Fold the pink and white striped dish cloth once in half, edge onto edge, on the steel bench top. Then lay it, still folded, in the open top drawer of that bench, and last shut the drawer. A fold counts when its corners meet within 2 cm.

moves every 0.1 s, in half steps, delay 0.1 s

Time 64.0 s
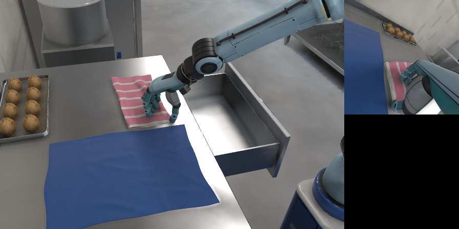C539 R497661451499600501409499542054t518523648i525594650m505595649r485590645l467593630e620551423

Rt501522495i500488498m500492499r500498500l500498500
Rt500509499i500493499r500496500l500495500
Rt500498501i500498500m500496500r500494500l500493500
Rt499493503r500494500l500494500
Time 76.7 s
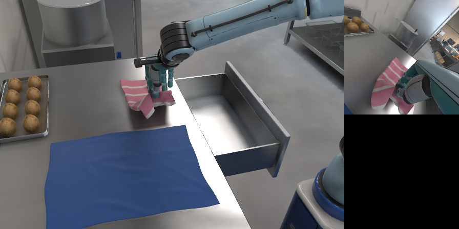C539 R492646461499600502467498594000t521549648i527564650m508560650r485557645l468560630e609555422

R498448533
R498424547500504500500
R496404560498504500500
R498390567498506500500
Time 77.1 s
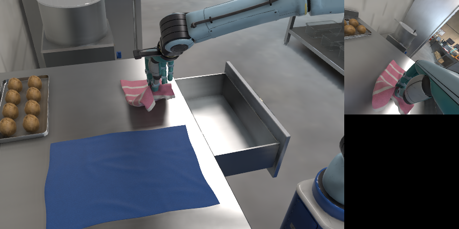C539 R492640465499600502468498595000t521549648i527564650m508560650r485557645l468560630e610554423

R496384572498506498500
R497382574500506498500
R499382573500506498500
R501384577500506500500
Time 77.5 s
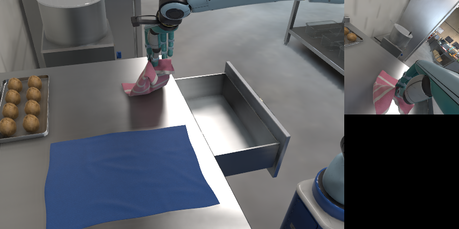C539 R491623475500600500471499596000t521549648i527564650m508560650r485557645l468560630e610553425

R514390579500508500500
R527396587500508500500
R550414591
R574430595
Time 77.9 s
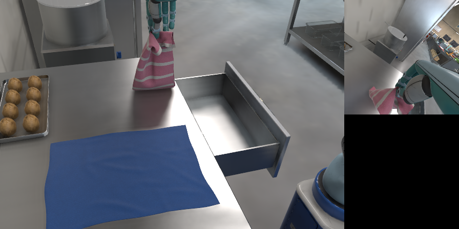C539 R493606487500600500474500597000t521549648i527564650m508560650r485557645l468560630e609553429

R596454595
R610472592
R620486591
R623496588
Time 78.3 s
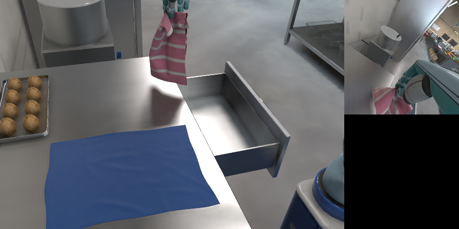C539 R505597502500600500475500597000t521549648i527564650m508560650r485557645l468560630e617551431

R625504588
R622516584
R613540580
R604566571
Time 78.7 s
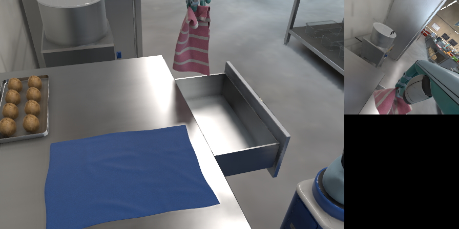C539 R524597515500600500475500597000t521549648i527564650m508560650r485557645l468560630e629549430

R581596555
R560620538
R536638522
R522644512
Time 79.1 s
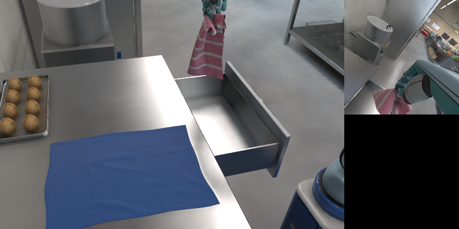C539 R538609525500600500475500597000t521549648i527564650m508560650r485557645l468560630e635548428

R511642504
R506632501
R504606499
R502576500
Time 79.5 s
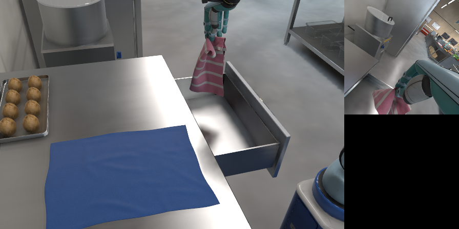C539 R541631526500600500475500597000t521549648i527564650m508560650r485557645l468560630e634549430

R502542500
hold
hold
R500502500
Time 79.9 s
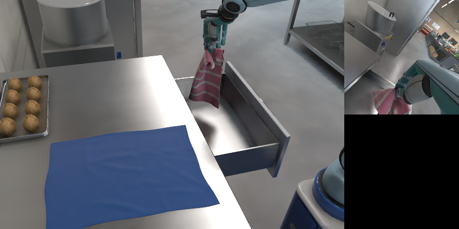C539 R542641526500600500476500597000t521549648i527564650m508560650r485557645l468560630e633550431

hold
R500500500
hold
hold
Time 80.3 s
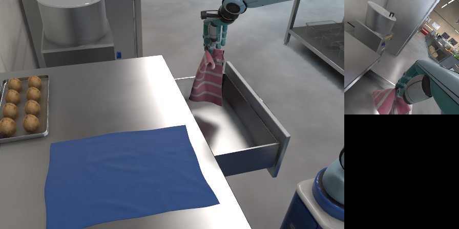C539 R541641526500600500476500597000t521549648i527564650m508560650r485557645l468560630e632550431

hold
hold
hold
R500504500500496500500
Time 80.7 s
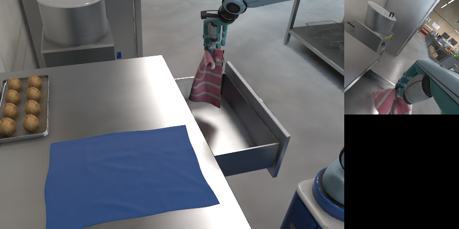C539 R541641526500600500476500597000t521549648i527564650m508560650r485557645l468560630e633550431

R500510498500488500500
R501522496500478500500
R503534493500466500500
R503544491498458500500
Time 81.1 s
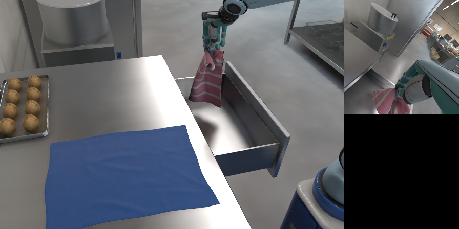C539 R541642526500600500471500596000t521549648i527564650m508560650r485557645l468560630e633550431

R503548491498452500500
R504546489500450500500
R505546485500454502500
R511554468
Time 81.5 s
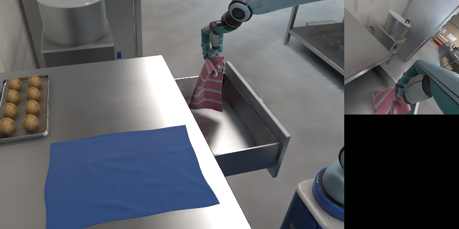C539 R542649525501600499449501586000t521549648i527564650m508560650r485557645l468560630e634550432

R515566449500490502500
R520576427500508502500e511498480
R522580417500516500500
R523578411500520500500
